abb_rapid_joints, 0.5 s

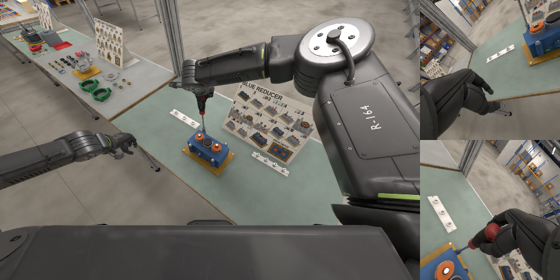R joints 106 3 -117 81 72 -69 101, 590 36 1147, 0 1 -100, 96 -28 0, 23, tips 12 21 104, 21 57 106, 6 55 105, -8 34 48, -18 34 44. L joints 44 87 -71 127 42 -42 50, 421 325 1042, 0 0 -100, -99 17 0, 10, tips 13 -24 105, 13 -56 106, 5 -37 62, -9 -34 55, -18 -33 50. Torso joints 893. Base. Head 0 56. Camera 125 3 1551, 56 0 -83, 0 -100 0
T_ROB_R: MoveAbsJ [106.2,3.0,-117.4,80.9,72.0,-69.4,100.9], vmax, fine, tool0;
T_ROB_R: g_MoveTo 22.8;
T_ROB_R: Set_thumb [12.4,20.6,104.2];
T_ROB_R: Set_index [20.7,57.0,105.5];
T_ROB_R: Set_middle [5.6,55.0,104.6];
T_ROB_R: Set_ring [-7.9,34.3,47.9];
T_ROB_R: Set_little [-17.8,33.9,43.6];
T_ROB_L: MoveAbsJ [44.4,86.8,-71.4,126.8,41.6,-42.0,50.4], vmax, fine, tool0;
T_ROB_L: g_MoveTo 9.9;
T_ROB_L: Set_thumb [13.0,-23.7,105.0];
T_ROB_L: Set_index [12.7,-55.7,105.7];
T_ROB_L: Set_middle [5.4,-36.7,62.3];
T_ROB_L: Set_ring [-8.5,-33.9,55.3];
T_ROB_L: Set_little [-18.1,-33.2,49.7];
Set_torso [892.8];
Set_base [0.0,0.0,0.0];
Set_head [0.0,55.9];

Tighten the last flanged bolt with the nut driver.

T_ROB_R: MoveAbsJ [106.3,2.2,-117.6,80.3,72.5,-70.7,102.2], vmax, fine, tool0;
T_ROB_R: g_MoveTo 8.2;
T_ROB_R: Set_thumb [14.3,31.1,101.9];
T_ROB_R: Set_index [18.9,50.5,103.5];
T_ROB_R: Set_middle [5.2,51.5,103.2];
T_ROB_R: Set_ring [-8.9,35.5,46.7];
T_ROB_R: Set_little [-17.6,34.3,43.3];
T_ROB_L: MoveAbsJ [44.4,86.9,-71.4,126.9,41.6,-41.9,50.5], vmax, fine, tool0;
T_ROB_L: g_MoveTo 9.6;
T_ROB_L: Set_thumb [12.8,-23.2,105.0];
T_ROB_L: Set_index [12.6,-55.4,105.7];
T_ROB_L: Set_middle [5.3,-36.0,61.7];
T_ROB_L: Set_ring [-8.6,-33.9,55.0];
T_ROB_L: Set_little [-18.1,-33.3,49.7];
Set_head [-0.1,55.9];
